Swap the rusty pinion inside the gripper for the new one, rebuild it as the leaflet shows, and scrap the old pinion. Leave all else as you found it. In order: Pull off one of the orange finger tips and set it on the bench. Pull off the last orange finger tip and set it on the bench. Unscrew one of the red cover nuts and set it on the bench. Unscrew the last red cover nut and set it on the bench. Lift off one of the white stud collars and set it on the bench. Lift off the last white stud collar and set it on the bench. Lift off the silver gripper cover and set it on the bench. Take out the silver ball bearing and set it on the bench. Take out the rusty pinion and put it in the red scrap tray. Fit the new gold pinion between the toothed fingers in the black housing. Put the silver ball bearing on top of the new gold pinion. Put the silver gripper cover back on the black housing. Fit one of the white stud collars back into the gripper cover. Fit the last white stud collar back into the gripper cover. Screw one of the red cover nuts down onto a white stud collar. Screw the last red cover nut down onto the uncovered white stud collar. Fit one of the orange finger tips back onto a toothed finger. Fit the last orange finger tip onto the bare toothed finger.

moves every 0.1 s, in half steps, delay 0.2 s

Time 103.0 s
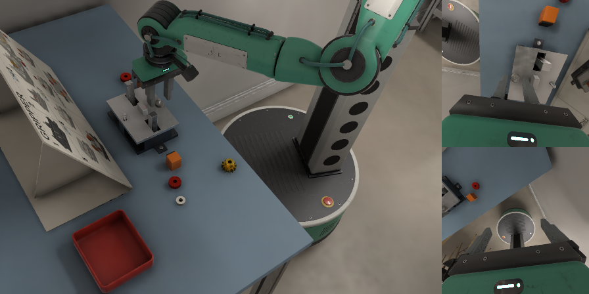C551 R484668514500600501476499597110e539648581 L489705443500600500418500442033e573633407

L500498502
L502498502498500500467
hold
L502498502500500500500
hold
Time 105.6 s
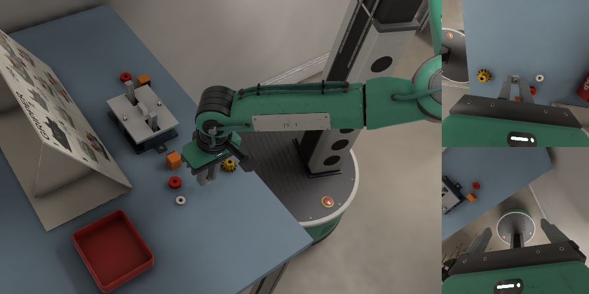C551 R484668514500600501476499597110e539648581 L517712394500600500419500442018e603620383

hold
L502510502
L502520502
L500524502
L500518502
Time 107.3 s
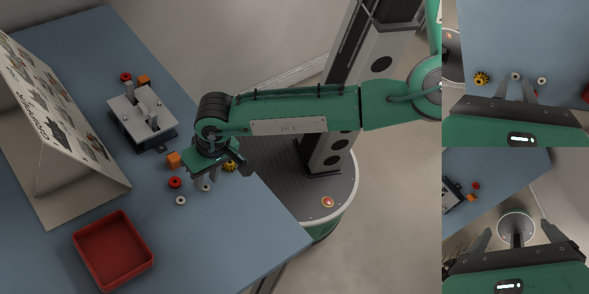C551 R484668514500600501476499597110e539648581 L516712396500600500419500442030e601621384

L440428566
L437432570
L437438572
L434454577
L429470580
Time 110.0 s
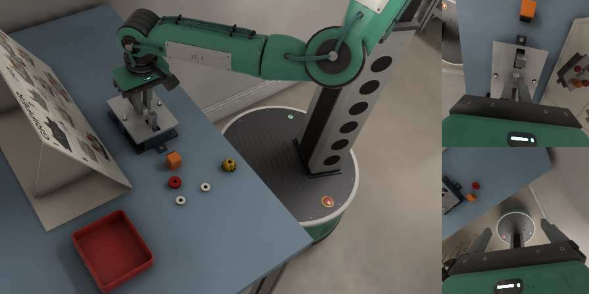C551 R484668515500600501476499597110e539648581 L480703436500600500418500442013e566630406

L500436502
L504436497
L518446478
L536460456
L555478429
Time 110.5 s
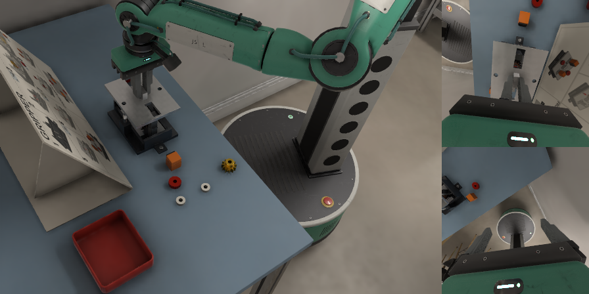C551 R484668515500600501476499597110e539648581 L480689436500600499418500442013e568627401

L568490414
L573500407
L571502408
L569510408500500500500
L567518412
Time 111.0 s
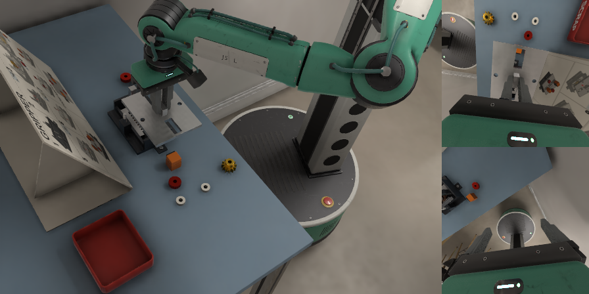C551 R484668514500600501476499597110e539649581 L495686415500600500418500442013e585621387

L568530414
L568536414
L566540417
L564542417
L564542417
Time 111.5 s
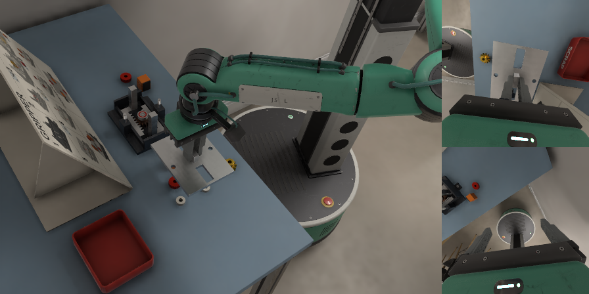C551 R484668514500600501476499597110e539648581 L512694392500600500418500442013e602613378

L562542417
L560536424
L550532438
L536528458
L518522480
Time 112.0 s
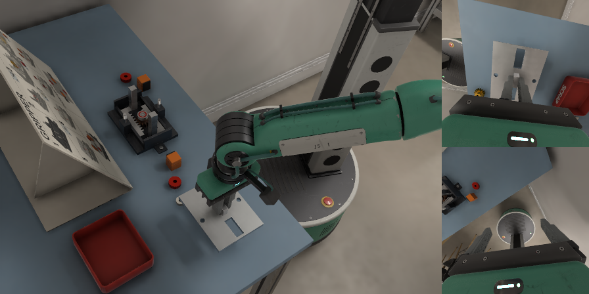C551 R484668514500600501476499597110e539648581 L527705370500600500418500442013e611609375

L507510494
hold
hold
L503496504
hold
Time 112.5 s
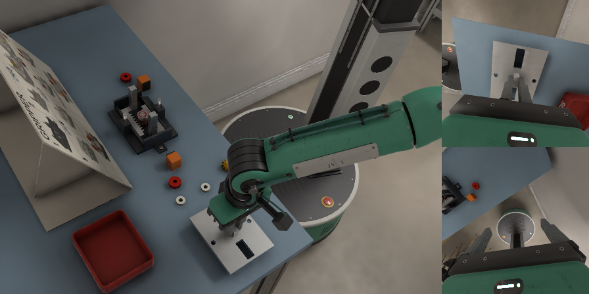C551 R484668514500600501476499597110e539648581 L530710365500600500418500442013e612610375

hold
L500506502
L500516502
L503520504
L502516502
hold
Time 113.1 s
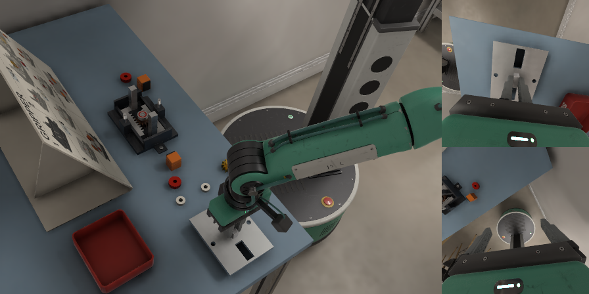C551 R484668514500600501476499597110e539648581 L530713365500600500418500442013e611612377

L500500502500500500518
hold
hold
hold
hold
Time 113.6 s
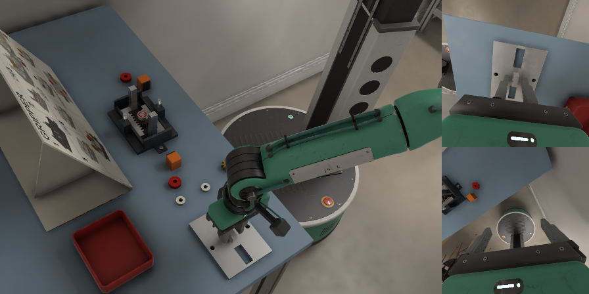C551 R484668515500600501476499597110e539648581 L530715365500600500418500442031e610613377

hold
L501476506
L494454511500500500505
L475444536
L457450566
L440456586500500500500
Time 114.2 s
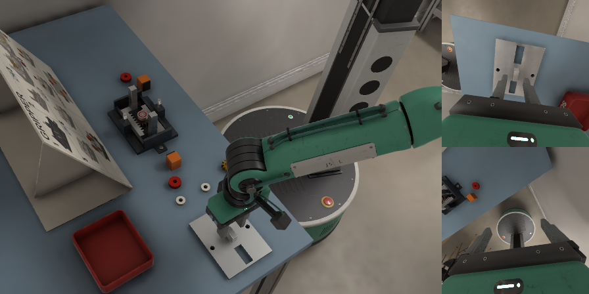C551 R484668514500600501476499597110e539648581 L528708368500600500418500442036e611610375

L433460592
L432462594
L434464595
L434464595
L436464593
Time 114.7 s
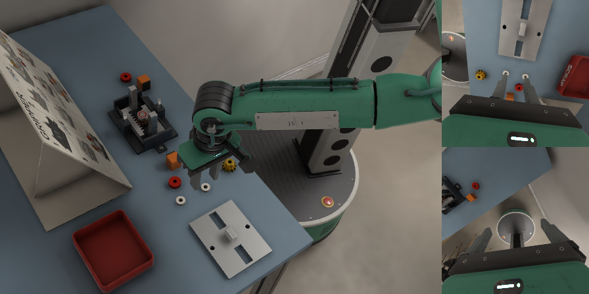C551 R484668514500600501476499597110e539648581 L512698391500600500418500442036e600616380

L434464594
L434468595
L431474598
L433484598
L432498596
